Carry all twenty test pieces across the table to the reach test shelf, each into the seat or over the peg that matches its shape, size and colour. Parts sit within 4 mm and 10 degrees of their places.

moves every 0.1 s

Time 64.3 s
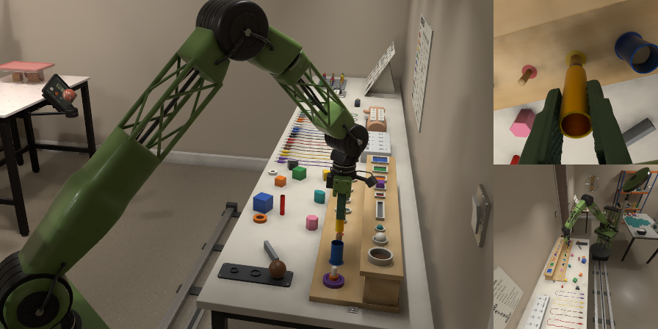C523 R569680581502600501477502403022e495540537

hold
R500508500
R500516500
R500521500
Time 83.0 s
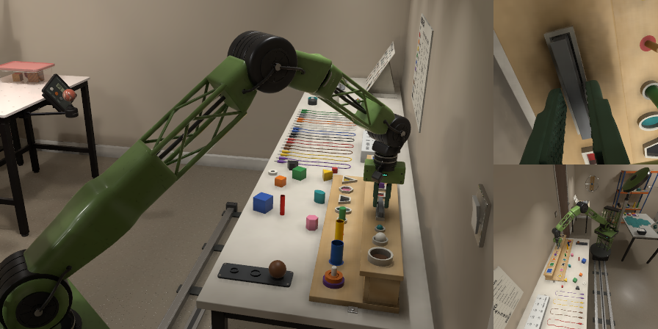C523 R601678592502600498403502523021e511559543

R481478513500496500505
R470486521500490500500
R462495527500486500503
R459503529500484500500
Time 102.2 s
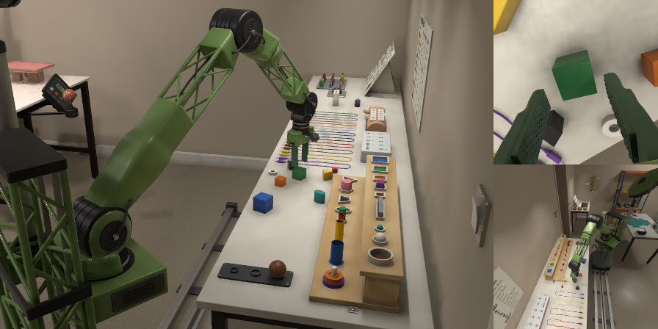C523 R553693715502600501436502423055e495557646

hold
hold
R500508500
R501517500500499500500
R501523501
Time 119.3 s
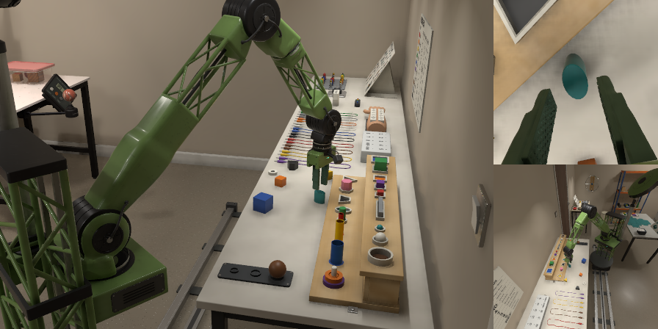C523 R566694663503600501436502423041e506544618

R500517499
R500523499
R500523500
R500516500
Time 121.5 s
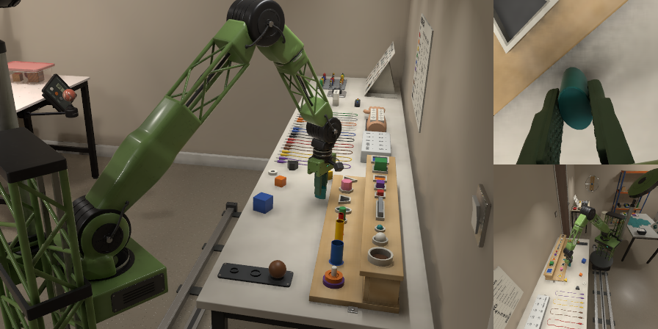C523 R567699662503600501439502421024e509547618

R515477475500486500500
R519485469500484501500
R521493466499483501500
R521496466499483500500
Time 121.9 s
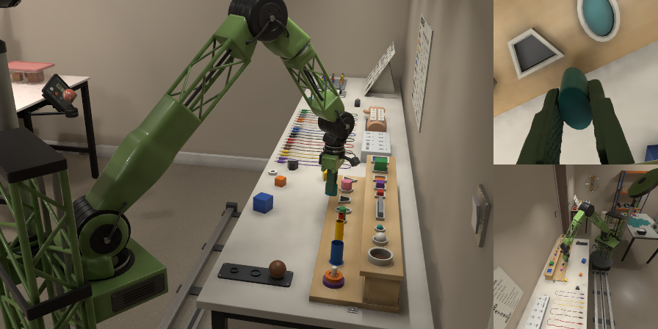C523 R574692649501600501459502409024e511542608

R520501468500484499500
R517505471500487500500
R511507481500493500500
R506508491
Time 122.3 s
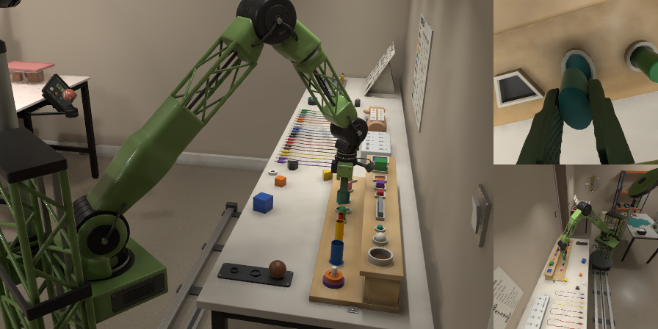C523 R581693637501600502477502403024e516543601

R501505497
hold
R500500500
hold
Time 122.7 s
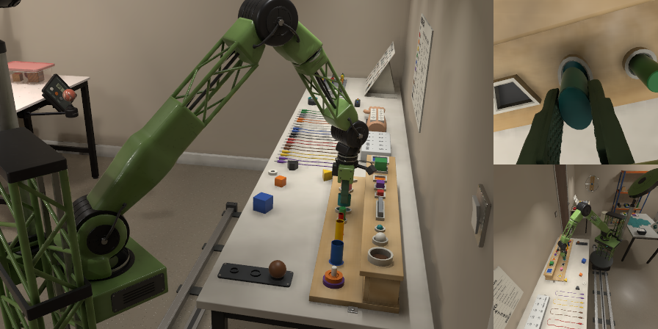C523 R582695636502600502477502403024e517544601

hold
hold
R499506500500499500500
R499511500
R499513501
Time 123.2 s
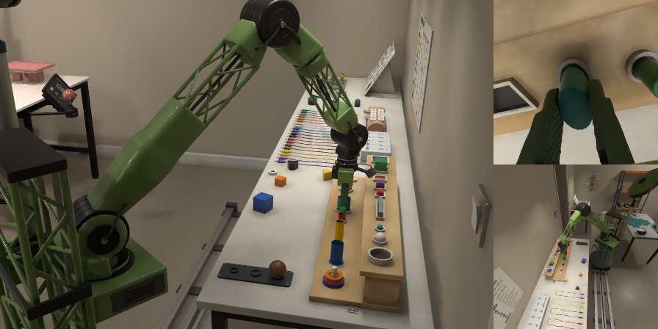C523 R582698636502600502478502402024e518545602

R499511500
R500508500
R500504500
hold
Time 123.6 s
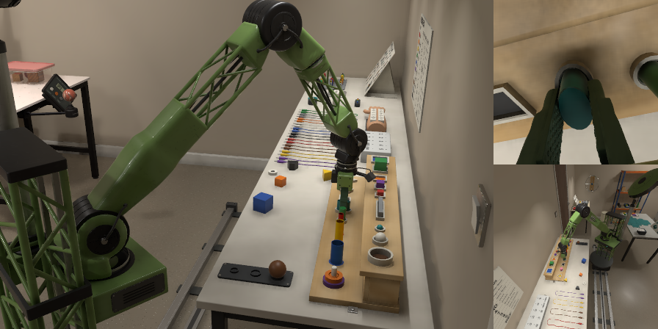C523 R582701636502600502478502402024e520547603

hold
R500501500500499500515
R500501500500499500511
R500500500
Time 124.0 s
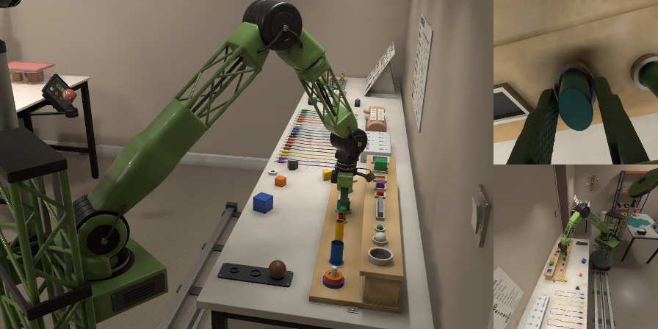C523 R582701636502600502479502402035e520547603

hold
hold
hold
R500493500
R499485500
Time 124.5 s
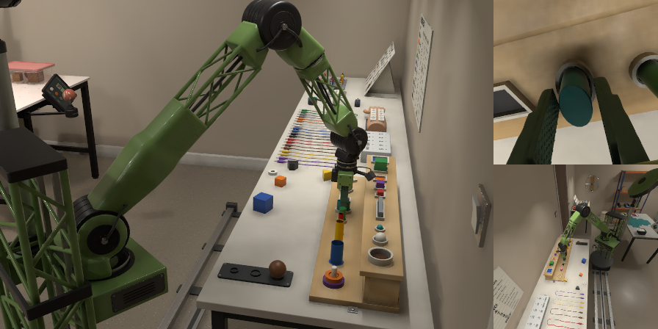C523 R582699636502600502479502402035e519547602

R495476501500501500500
R488474503500502500513
R473477505500504500500
R460484508500507500528
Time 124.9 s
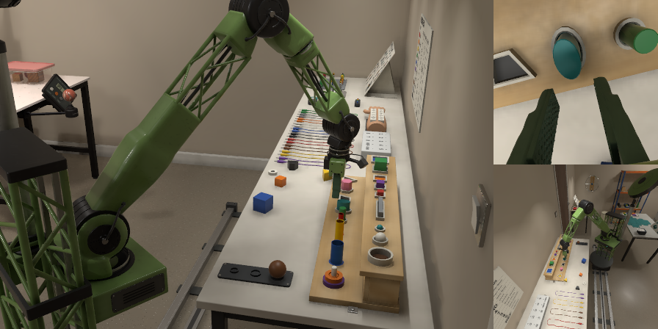C523 R573689638502600502474502403035e511539601

R454491510500509500500
R452496510500509501527
R451498509500509501500
R451500510500510500500
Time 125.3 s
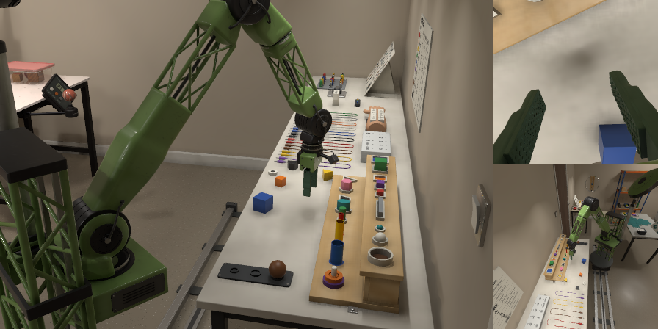C523 R552687642502600501460502408065e499531604

R451500511500510500500
R451500511500509501500
R451500510500509501500
R451502510500509501500
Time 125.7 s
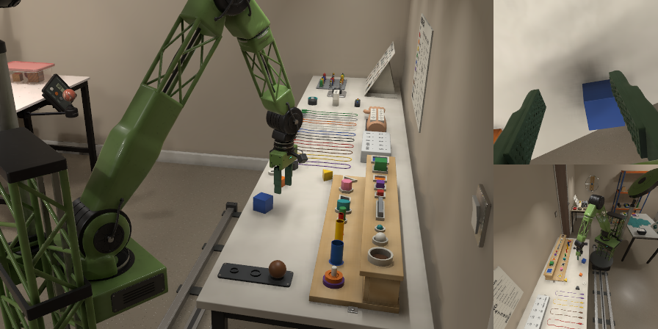C523 R532687647503600501449502414065e487526608

R457504509500507500500
R466505508500504500500
R478507505500502501500
R488507502
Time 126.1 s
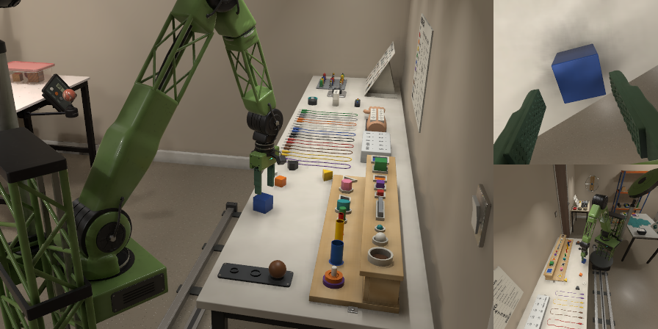C523 R517690650502600501442502418065e480524613

R496504501
hold
R500501500
hold
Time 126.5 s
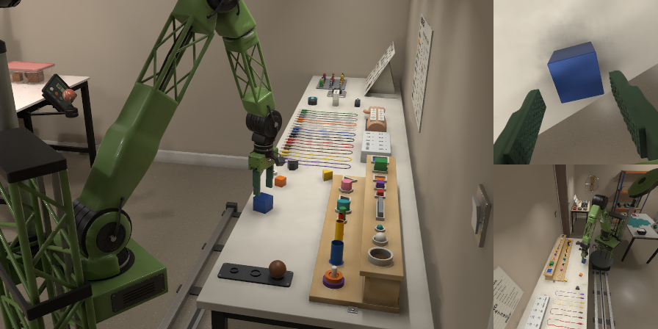C523 R516691650502600501443502418065e480525614

R500500500
hold
R500502499
R500506498
R501509498
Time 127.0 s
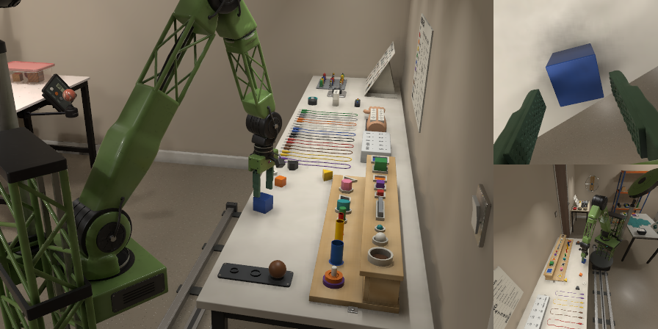C523 R516692650502600501443502418065e481525614

R501509498
R500511499
R500514500
R500515500
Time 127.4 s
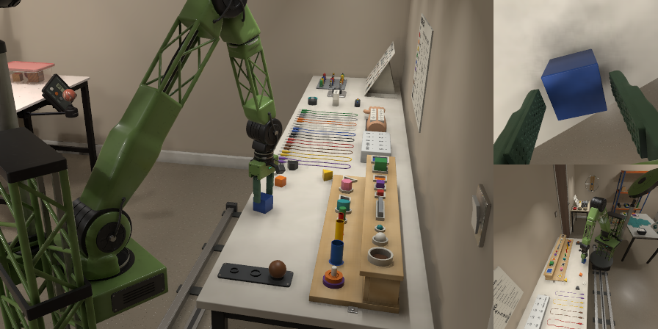C523 R516698649502600501443502418065e484528617

R500515499
R500513500
R500510500
R500505500
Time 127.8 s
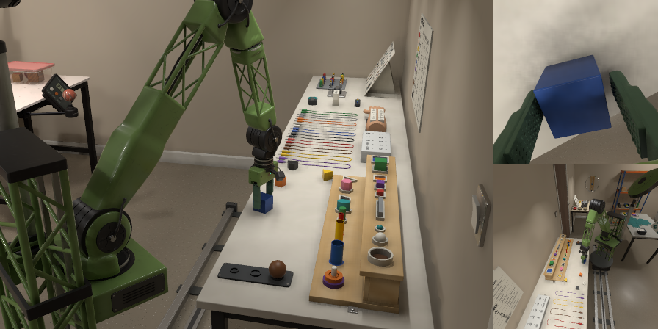C523 R516703649502600501443502418065e488532620

hold
hold
R500500500500500500476
hold
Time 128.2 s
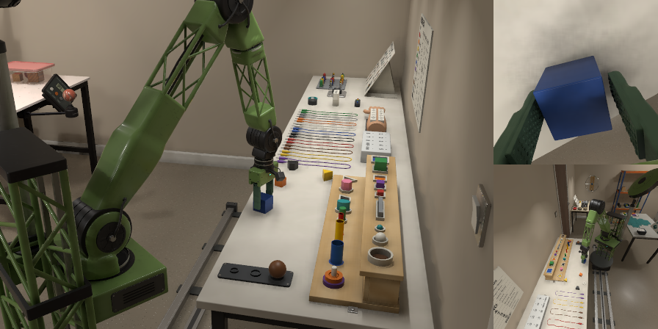C523 R516703649502600501443502418057e488533621

hold
hold
hold
R500500500
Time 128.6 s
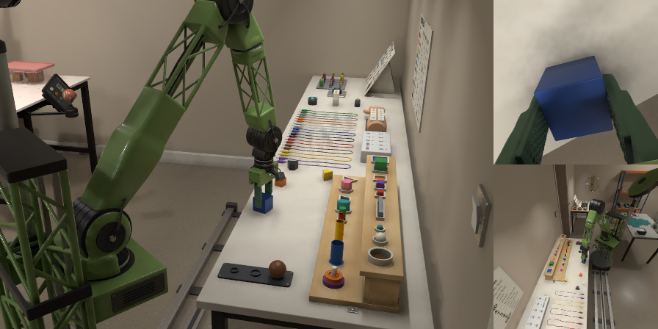C523 R516703649502600501443502418049e488533621

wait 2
R501493500
R503485501
R515479506
R529478512500499500500
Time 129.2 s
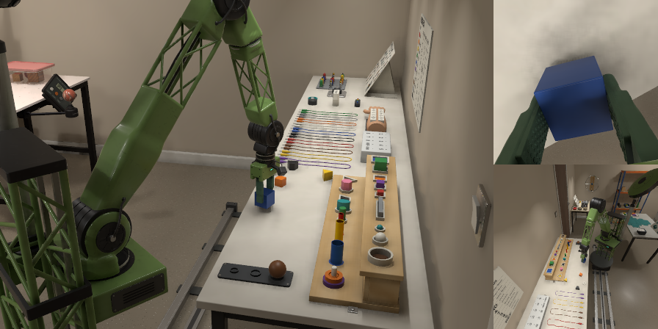C523 R519698650502600501443502418049e486530618

R539479515500497500500
R545479517500496500500
R547479518500495500500
R547479518500495499500
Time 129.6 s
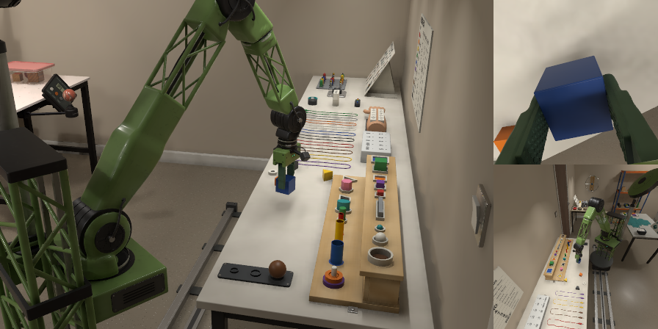C523 R536689657501600501447501415049e490530614

R546479518500494499500
R546480518500494500500
R546480518500495500500
R546479518501495499500
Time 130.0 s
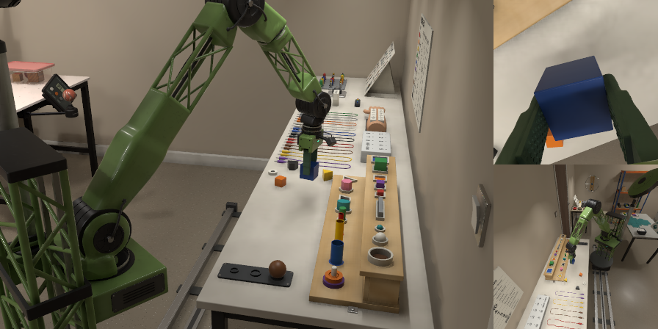C523 R556680664501600501454501411049e496534614

R546479519501494499500
R547479519500494499500
R547480519500495500500
R546480519500495500500
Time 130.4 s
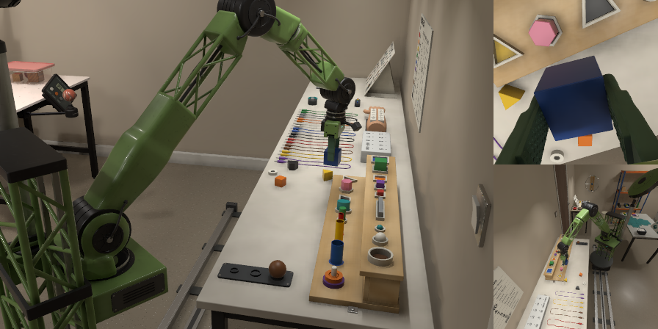C523 R579669674501600501463501407049e504541616

R546481519500495499500
R547483519500495499500
R549486518500494500500
R549490518501494500500
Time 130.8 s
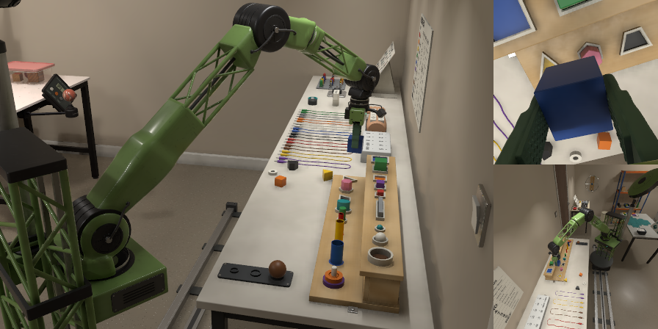C523 R600661682501600501471501404049e515553620

R549497519501495499500
R546504518500496499500
R536517514500497499500
R525525510
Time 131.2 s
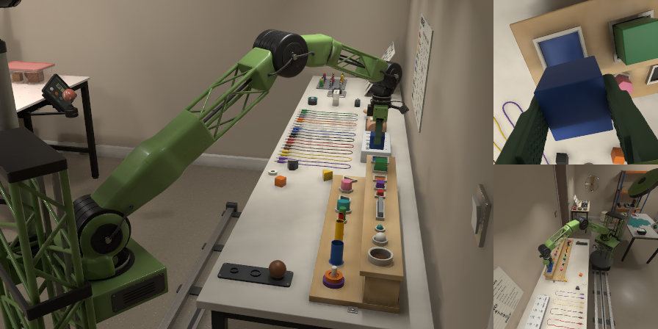C523 R620663689501600501477501403049e528572626

R513522505
R504516501
R500507500
R500502500
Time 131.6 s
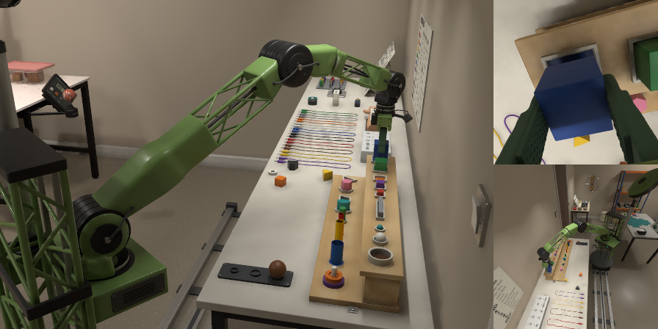C523 R623670691502600501477502403049e531578627

hold
hold
R500505500
R500510501
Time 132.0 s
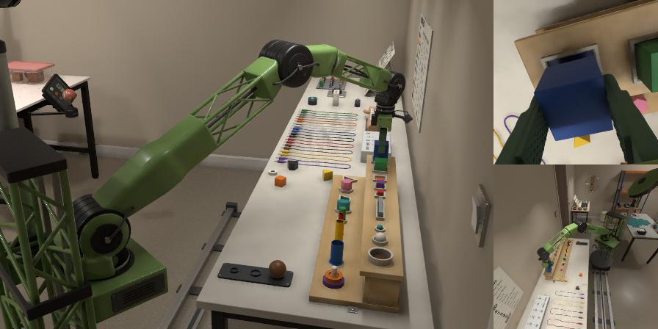C523 R623671690502600501477502403049e531578627

R500511501
R499508500
R499506499
R500505500
